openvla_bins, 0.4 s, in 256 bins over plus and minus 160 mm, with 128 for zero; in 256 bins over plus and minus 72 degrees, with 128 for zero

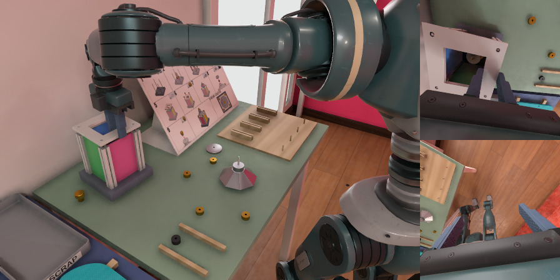R 580 -313 885, 0 83 55, 99 -8 12, 110. L -237 -25 830, 0 83 56, 77 36 -53, 27. Base. Camera 614, 0 -83 -55

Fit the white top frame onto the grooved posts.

128 128 128 128 128 128 255 128 131 130 128 128 128 22 128 128 128
